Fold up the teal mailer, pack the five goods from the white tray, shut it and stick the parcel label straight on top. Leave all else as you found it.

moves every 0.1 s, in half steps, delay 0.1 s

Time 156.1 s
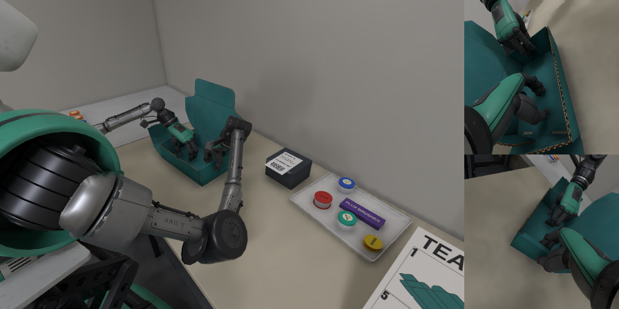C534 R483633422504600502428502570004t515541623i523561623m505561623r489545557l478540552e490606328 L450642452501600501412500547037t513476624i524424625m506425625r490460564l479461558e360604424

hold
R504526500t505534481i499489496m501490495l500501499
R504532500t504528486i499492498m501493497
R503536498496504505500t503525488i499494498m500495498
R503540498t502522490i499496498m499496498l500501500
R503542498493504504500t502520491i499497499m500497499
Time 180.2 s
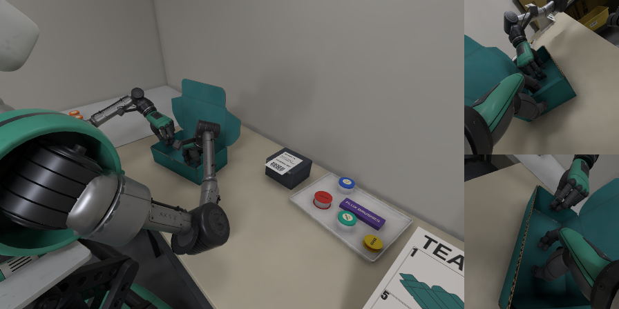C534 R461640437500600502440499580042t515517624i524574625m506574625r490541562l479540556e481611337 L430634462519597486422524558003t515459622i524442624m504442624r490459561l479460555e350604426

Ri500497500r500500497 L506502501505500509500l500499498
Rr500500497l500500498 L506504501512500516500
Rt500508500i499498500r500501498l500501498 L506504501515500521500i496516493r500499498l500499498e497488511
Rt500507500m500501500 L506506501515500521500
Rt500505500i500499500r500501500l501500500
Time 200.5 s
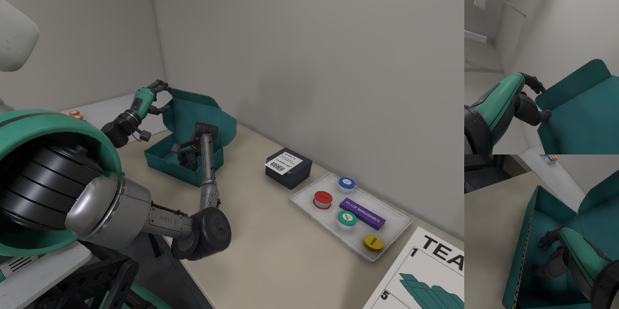C534 R458640432501600502433499574040t515519624i523573625m506575625r490541564l479539558e482611334 L442583454549531581482595474044t515481624i523423625m507421625r490460565l479462558e331611418

R499462487t501502500i500500501m500498500 L506520482485502526500r500500501e503492508
R511422488506502506500t501512498i500494499m500493498r500500499l500500499 L505524478481502533500m500501500l500499501e507494507
R529400489511504510500t502525493i499487497m500487496r500500497l500500498 L506526475481504533500e513496506
R550410486513504513500t500499500i500499500m500500501r500500502l500500502 L509532476480506532500e514496508
R568422484513504513500t500499501i500500501m500500501l500500502 L512536481478508533500
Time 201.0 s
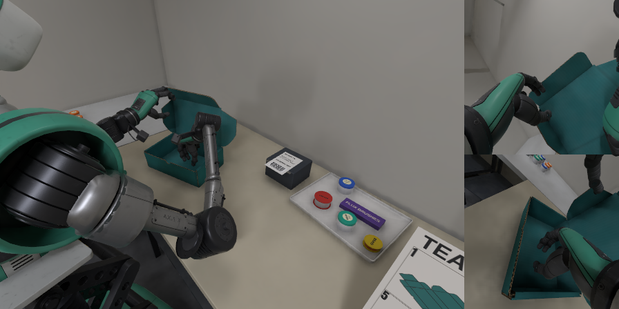C534 R462624429496600507434492575015t516536621i523566623m506566623r490541563l479539557e487608332 L443589450541553574461584462043t515482624i523424625m506424625r490460566l478461559e334610420

R583442479515506512500t499487504i501505502m500505502r500500502 L512536485475508532500
R594460473514506510500r500500501 L509536488476510529500
R600478471514506510500 L507536489476512529500
R602486475515506512500 L506538491475514527500
R604494485513508513500 L506540494476516526500
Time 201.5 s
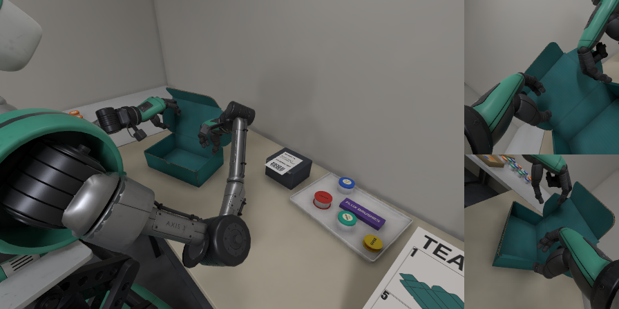C534 R485612423486597520440476576032t515523625i524571626m506571625r490540566l478539559e492605322 L445600445529577557437560451043t515482624i523424625m506424625r490460566l478461559e338608423

R605494498512508511500 L505542497475516525500
R601498519512508509500 L503544498475518525500e501482516
R594500541512508509500 L503544498474520523500
R564500566512508509500 L502548499476522522500
R532500582510506505500 L500550500475524520500
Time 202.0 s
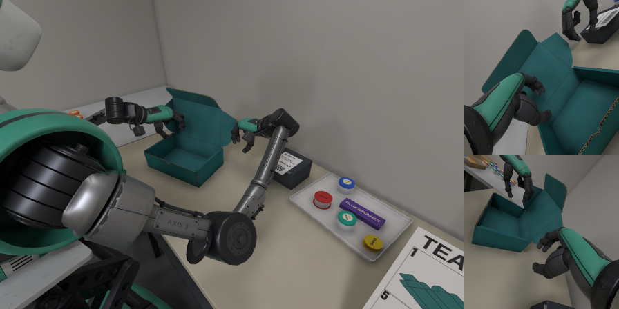C534 R510611428478592532448461576033t515523625i524571626m506571625r490540566l478539559e494600331 L446612444517592534419533452043t515482624i523424625m506424625r490460566l478461559e338604426

R507502561 L498554501477524519500
L498554501477526516500
R498500504 L497556499477528516500
L497558499479528515500
L496562500481530514500
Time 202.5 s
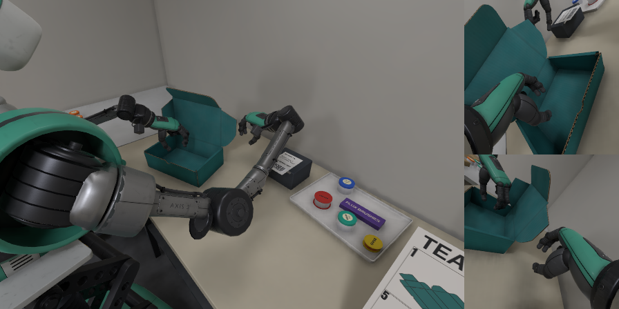C534 R512611438477591536450458576033t515523625i524571626m506571625r490540566l478539559e493598337 L445626443507599511406510468043t515482624i523424625m506424625r490460566l478461559e337602428

L497562502482530513500
L498558501489520509500
L500552500
L499542498
L499530498500500500500
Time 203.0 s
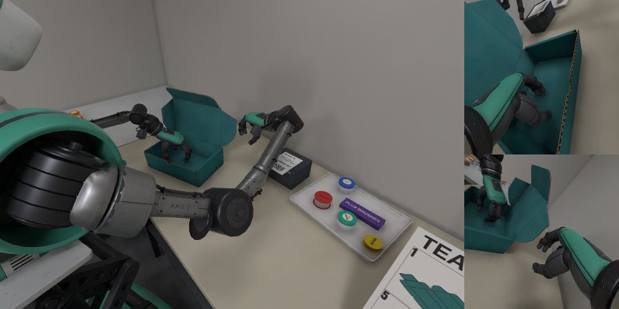C534 R512611438477591536450458576033t515523625i524571626m506571625r490540566l478539559e493598337 L444642443500600500401500485043t515482624i523424625m506424625r490460566l478461559e338603427

L497528499
L497538499
L497540499
hold
Lt501493500i500502500m500502500r500500499l500500499
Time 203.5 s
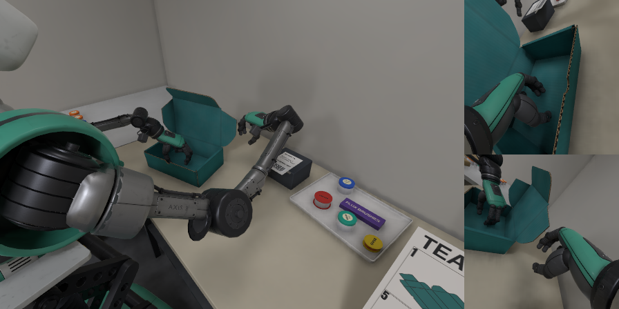C534 R512611438478591536450458575033t515523625i524571626m506571625r490540566l478539559e493598337 L445642443500600501401500485044t515484624i523424625m506425625r490460566l478461559e339603427

Lt501487499i500505500m500505499r500500497l500500497
Lt502482497i500507499m500507498l501500497
Lt502483498r500500497
R506502506 Lt501486498i500506499m500501500r500500497l501499498
R507504507 Lt501490499i500502500m500497501l501499498
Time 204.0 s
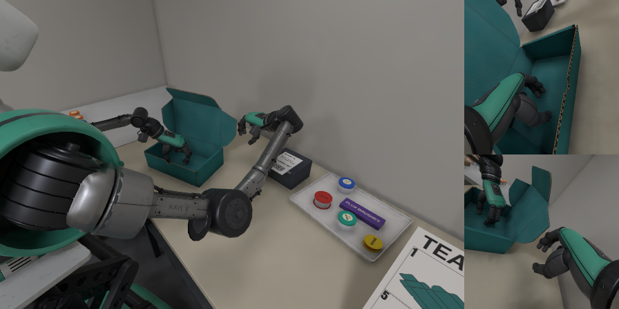C534 R512611438478591536450458575033t515523625i524571626m506571625r490540566l478539559e493598338 L444642442499600500401499485037t514482623i523428624m506432623r490460563l479460556e339603427

R507504507 Lt501493500i500499501m500496502r500500497l500500498
Lt501495500i500498501m500496501l500500498
Lt501496501i500497501r500499498
Lm500497501r500498500l500499500
R500504507501500502500 Lt501497501i500496501m500497501r500499501l500500502
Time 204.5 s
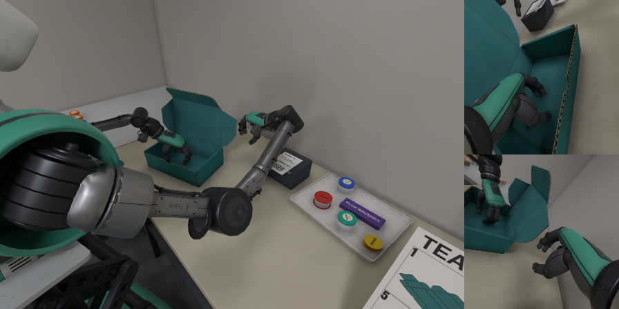C534 R512611438478591536450458575033t515523625i524571626m506571625r490540566l478539559e493597338 L445642442499600500401499485039t514482624i523430624m506428624r490459559l479460553e339603427

R481504519 Lr500500503
R460504527 Lt501498501l500501503
R457502499498502501500 Li501495501r500500502
R468500459498506501500 Lr500500502
R472500444500512500500 Ll501500501
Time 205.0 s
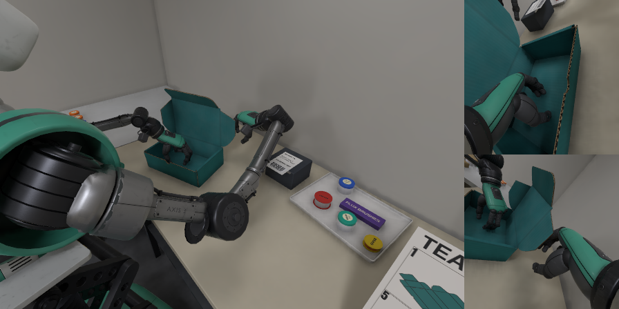C534 R504611437478590537452457576033t515523625i524571626m506571625r490540566l478539559e491602333 L445642443499600500401499485040t515483624i523429625m506427625r490459563l478460557e339603427

R466502453500520500500
R458504467500524500500 Lr500500501
R451502478500524500500 Lt501498500l500500501
R444500490498526501500
R443498503501528502500
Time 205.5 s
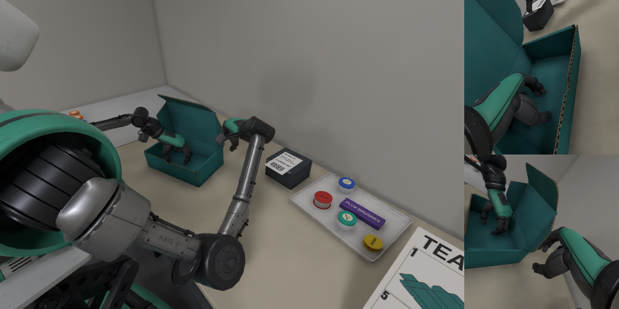C534 R494611427487590541469457585032t515523625i523569625m506571625r490540566l478539559e487611316 L445642443499600500401499485040t514484624i523429624m506427625r490459564l479460558e339603427

R443496519503530501500i501502500
R446494531504534502500
R452496544506536501500i501503500
R459498551506536501500
R471502556504534500500i501504500
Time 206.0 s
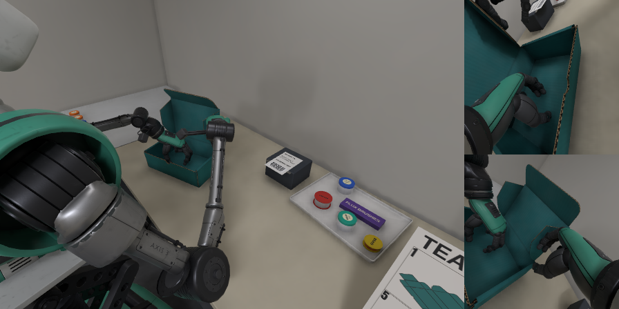C534 R481609434498588547497453588032t515523625i524570625m506570625r490540566l478539559e479617317 L445642442499600501401499485041t514483624i523429625m506427625r490459564l479460558e339603427

R481506557503530498500
R489510554502528499500i500499500
R495512553502526499500m501503501
R502512546502520499500
R506512536502514499500m501504501
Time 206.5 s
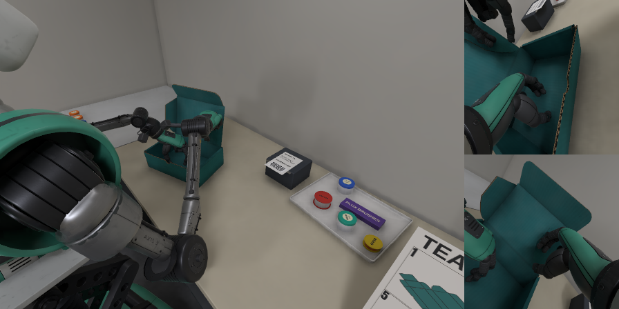C534 R478610446510587548518451585032t515523625i524571625m506568625r490540566l478539559e468622328 L445642443499600501401500485041t514483624i523429625m506427625r490459564l479460558e339603427

R506510525
Rm500505502
Rm500506502
R503506508497500499500
Rm500506501
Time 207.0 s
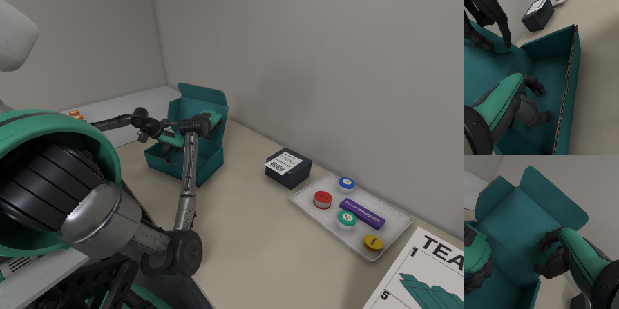C534 R478610448512587549520450584032t515523625i524571625m506569625r490540566l478539559e466622330 L445642443499600501401500485041t514483624i523429625m506427625r490459564l479460558e339603427

R504506507
R510500489496486500500
R517494471494472501500m501506501
R526492458494464501500
R531494455494462501500
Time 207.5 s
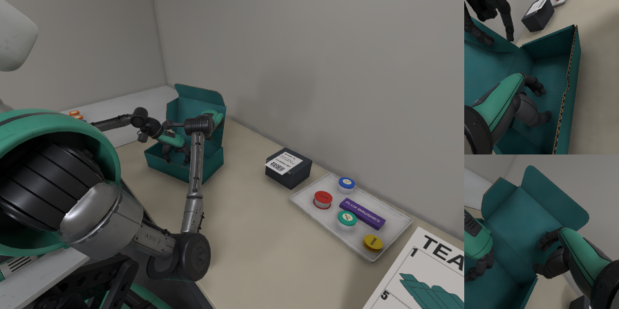C534 R480608442504588548507452587035t515523625i524571625m507574626r490540566l478539559e474619324 L445642443500600500401500485041t515483624i523429625m506427625r490459564l479460558e339603427

R537496454494462501500m499501500
R542496450493462500500m499499500
R550496441493462500500
R558492431494466501500t500498499i500502500m500499499 L496534500
R574496433492486503500t500492500i500508500m500505499 L496504500
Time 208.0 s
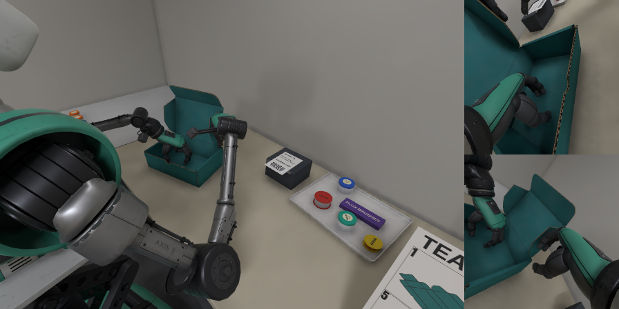C534 R490606426491590543478456587035t515522625i524571625m506574626r490540566l478539559e488610311 L445642443500600500401500485041t515483624i523429625m506426625r490459564l479460558e339603427

R591504441488512503500t500491500i500509500m500507499 L493466500t501495500i500499500m500501500r500500501
R600510449486526504500 L473432505496506498500t501483497i499506499m500509498r500500499l500500499
R602510451486530504500 L446414508492514495500t503468491i498515497m500516495r500500497l500500498
R601510454486530504500 L424424514491518494500t499503501i500499501m500499501r500500502l500501502
R603512457487530501500 L415434522493518493500t499508503i501499501m500499502
